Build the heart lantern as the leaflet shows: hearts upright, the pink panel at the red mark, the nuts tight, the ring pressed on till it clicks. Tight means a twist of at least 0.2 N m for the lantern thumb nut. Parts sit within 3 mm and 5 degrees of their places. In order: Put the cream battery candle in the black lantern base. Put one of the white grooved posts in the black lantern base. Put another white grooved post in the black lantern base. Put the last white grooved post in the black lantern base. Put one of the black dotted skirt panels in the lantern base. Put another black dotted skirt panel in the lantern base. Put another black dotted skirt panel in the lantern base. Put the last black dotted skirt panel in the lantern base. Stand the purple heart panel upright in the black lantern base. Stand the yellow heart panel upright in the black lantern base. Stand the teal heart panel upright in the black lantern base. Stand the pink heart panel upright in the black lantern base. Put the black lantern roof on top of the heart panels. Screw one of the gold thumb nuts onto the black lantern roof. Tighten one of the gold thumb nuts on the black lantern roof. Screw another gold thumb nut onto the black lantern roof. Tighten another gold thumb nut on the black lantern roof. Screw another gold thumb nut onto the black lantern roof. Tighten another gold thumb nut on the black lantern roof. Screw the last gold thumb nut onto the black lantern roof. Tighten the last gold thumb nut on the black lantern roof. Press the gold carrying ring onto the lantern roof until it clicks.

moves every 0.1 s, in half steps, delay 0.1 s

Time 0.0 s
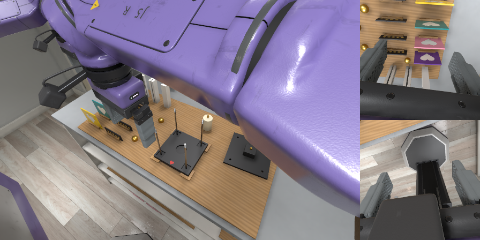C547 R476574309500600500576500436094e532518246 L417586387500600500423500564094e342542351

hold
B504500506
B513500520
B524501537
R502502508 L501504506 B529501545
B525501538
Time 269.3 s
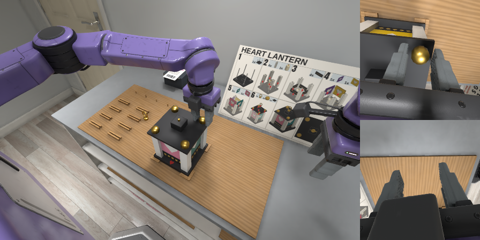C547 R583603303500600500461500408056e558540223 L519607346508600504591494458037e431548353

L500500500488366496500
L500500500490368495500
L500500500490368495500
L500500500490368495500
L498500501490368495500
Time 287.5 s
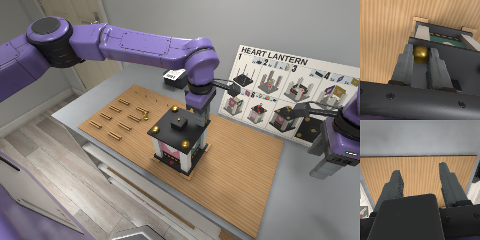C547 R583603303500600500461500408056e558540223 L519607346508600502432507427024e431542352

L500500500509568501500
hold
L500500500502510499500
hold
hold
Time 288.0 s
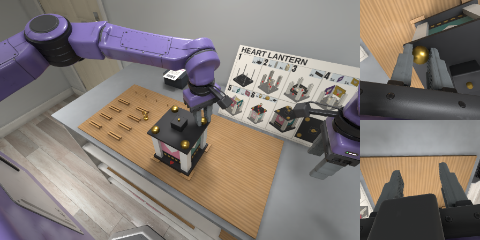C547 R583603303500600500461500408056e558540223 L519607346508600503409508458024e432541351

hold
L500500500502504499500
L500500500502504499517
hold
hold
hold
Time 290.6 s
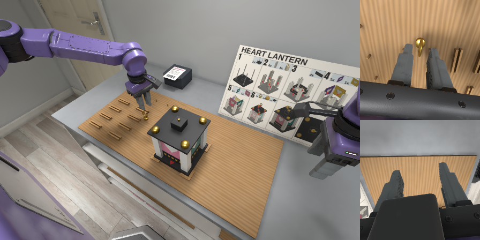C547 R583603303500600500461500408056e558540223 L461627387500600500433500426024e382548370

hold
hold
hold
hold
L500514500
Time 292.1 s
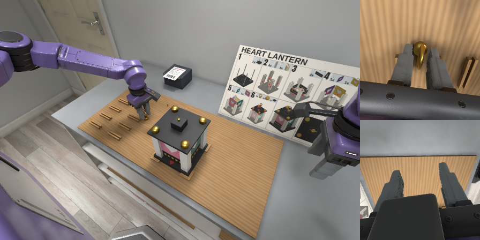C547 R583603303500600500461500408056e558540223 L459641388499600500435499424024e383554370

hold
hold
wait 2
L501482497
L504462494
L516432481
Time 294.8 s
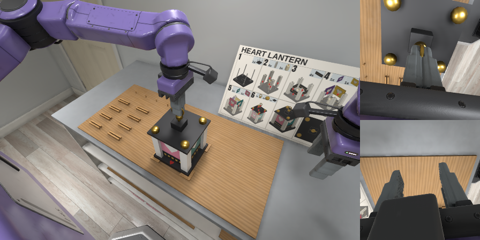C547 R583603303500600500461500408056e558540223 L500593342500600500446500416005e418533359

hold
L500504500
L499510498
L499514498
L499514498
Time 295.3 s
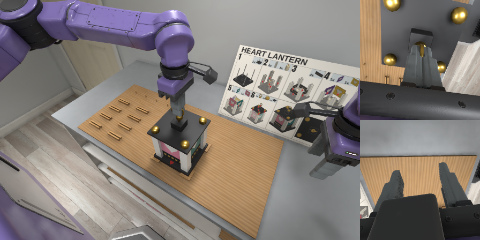C547 R583603303500600500461500408056e558540223 L500594342500600500446500416005e418533359

L500514500
L498514501
L498516501
L498520501
L498522501
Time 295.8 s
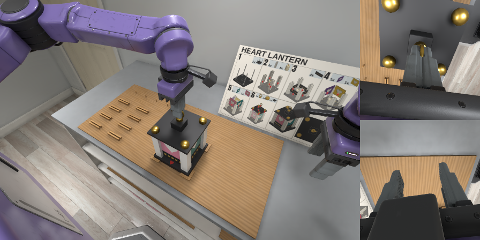C547 R583603302500600500461500408056e558540223 L500595341501600500446501416005e418534359

L501502502500500500500
hold
hold
hold
hold
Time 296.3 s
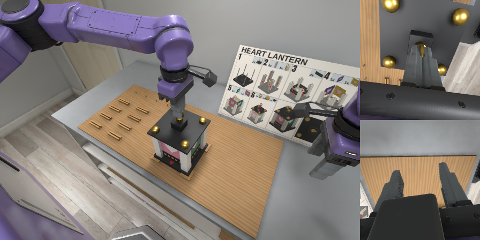C547 R583603303500600500461500408056e558540223 L500595342501600500445501416005e418534359

hold
L498502501499500503500
L497504499
L497506499
hold
hold
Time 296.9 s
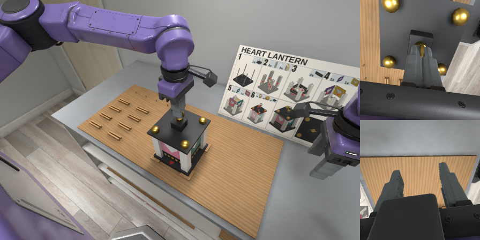C547 R583603303500600500461500408056e558540223 L500595342500600500445500416005e418534359

hold
L498508501
hold
L499506498
hold
L497508499
hold
L496506500
hold
L497506503
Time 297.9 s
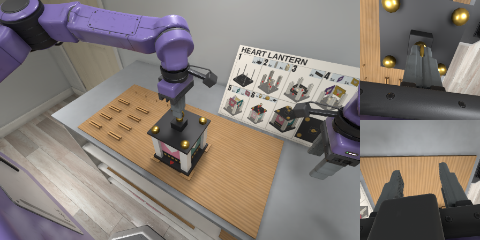C547 R583603302500600500461500408056e558540223 L500595342501600500445501416005e418534359

hold
L499508503
hold
L501506504
hold
L503508503
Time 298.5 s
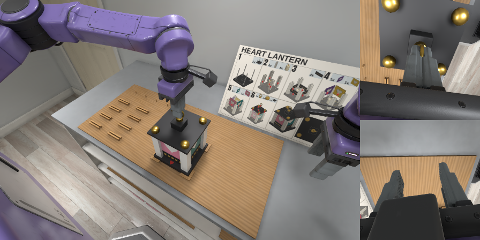C547 R583603302500600500461500408056e558540223 L500595342500600500445500416005e418534359

L504508500
hold
L504506499
hold
L503508497
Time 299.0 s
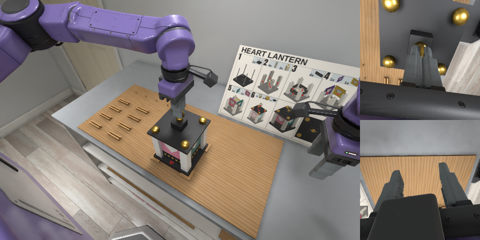C547 R583603303500600500461500408056e558540223 L500595342500600500446500416005e418534358

L500508496
hold
L499506496
L497506497
L494506496
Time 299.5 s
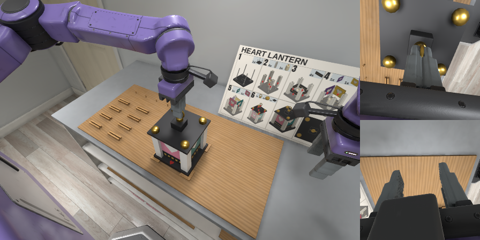C547 R583603303500600500461500408056e558540223 L500595341500600501446501416005e418534359

L495506498
hold
L494506502
L492506503
L493508505
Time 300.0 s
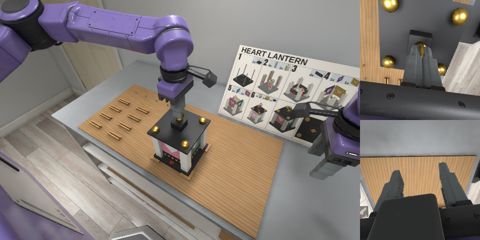C547 R583603302500600500461500408056e558540223 L500595341501600500445500416005e417534359

L498508505
L500506506
L501508508501498502500
L502508510
L503504503
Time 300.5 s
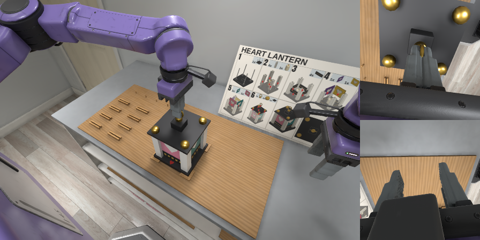C547 R583603303500600500461500408056e558540223 L499596342500600499446499416005e418534359

L502502499
L502504499
L502508499500500500500
L500510500498500501500
L500512500
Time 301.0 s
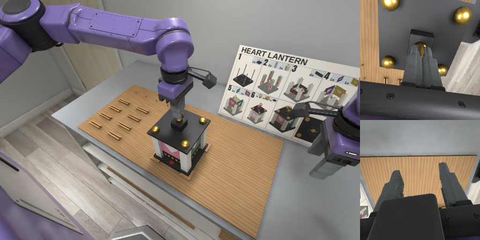C547 R583603303500600500461500408056e558540223 L499597342499600500446499416005e418534359

L500512500
L500512500
L500514500499500503500
hold
L501514502501500502500
L501512502
hold
L503502501500500500500
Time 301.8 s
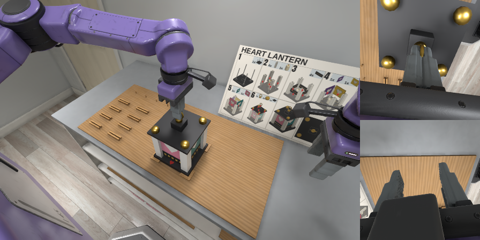C547 R583603302500600500461500408056e558540223 L499597342500600500446500416005e418535359

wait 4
L503500501
hold
hold
hold
L503502501500500500517
hold
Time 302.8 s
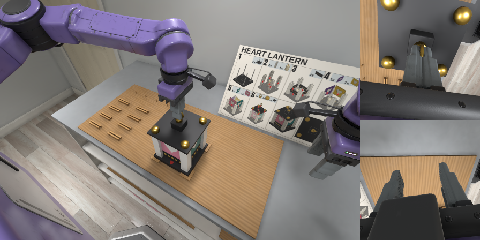C547 R583603303500600500461500408056e558540223 L499597342500600500446500416005e418534359

hold
hold
L498496501
L498480501
L493460505
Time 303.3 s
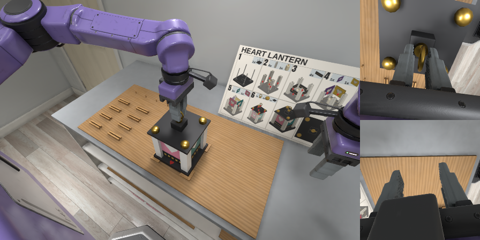C547 R583603303500600500461500408056e558540223 L500597342500600500446500416022e418535359

L474442516
L449436534
L421452551
L400474565
L390494571
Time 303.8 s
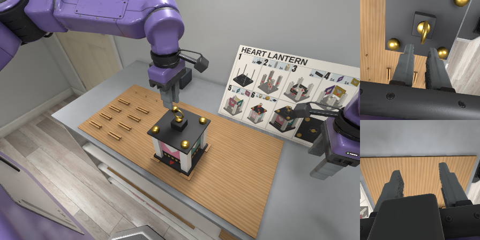C547 R583603302500600500461500408056e558540223 L491586348500600500446500416022e405528362

L387500574
L388502573
L392500570
L407502560
L429500545
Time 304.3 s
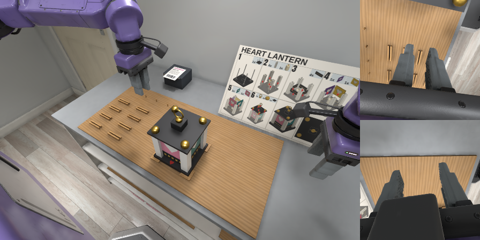C547 R583603303500600500461500408056e558540223 L467586363501600500446500416022e381529366

L460502525
L483500511
hold
L500500500
hold
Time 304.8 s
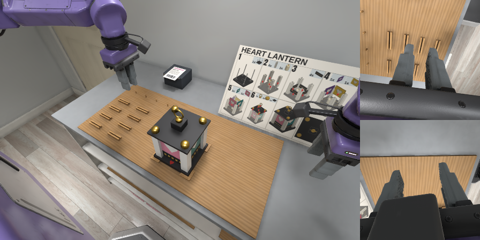C547 R583603303500600500461500408056e558540223 L460586367500600500446500416022e376529365

hold
hold
hold
L500502500
hold
hold
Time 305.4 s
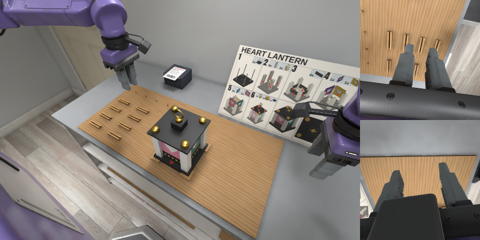C547 R583603303500600500461500408056e558540223 L460586368500600500446500416022e376529365

hold
hold
hold
hold
hold
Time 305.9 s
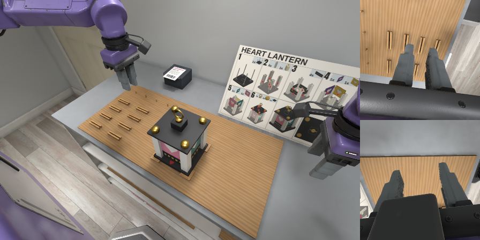C547 R583603303500600500461500408056e558540223 L460586368500600500446500416022e376529365

hold
hold
hold
hold
hold
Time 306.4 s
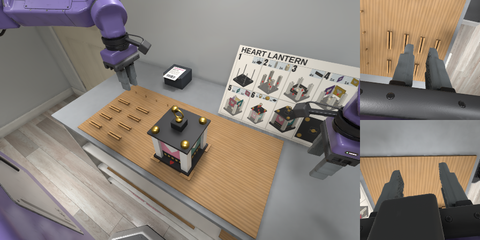C547 R583603303500600500461500408056e558540223 L460586368500600500446500416022e376529365

done
